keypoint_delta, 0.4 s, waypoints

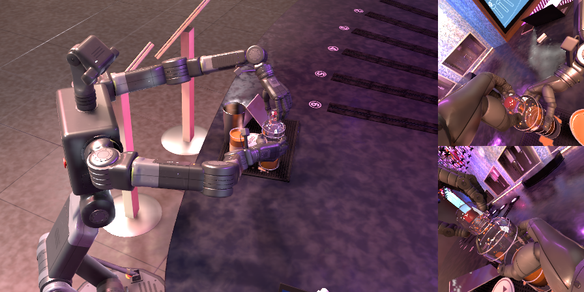R 229 1123 1512, 19 19 96, 98 0 -19, 64, tips 16 9 125, 21 88 125, 4 88 125, -13 89 122, -27 87 109. L 227 1019 1507, 11 98 -14, -57 18 80, 39, tips 15 -19 124, 21 -73 125, 4 -74 125, -12 -67 122, -27 -69 109. Camera 2239, 2 61 79, 100 -3 0

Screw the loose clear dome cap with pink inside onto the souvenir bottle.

R500499500514501498485501504t501544489i500477498m500489498r501495500l501497501 L502503500493501507500502501t500501500i500498500m500498500r500498500l500498500
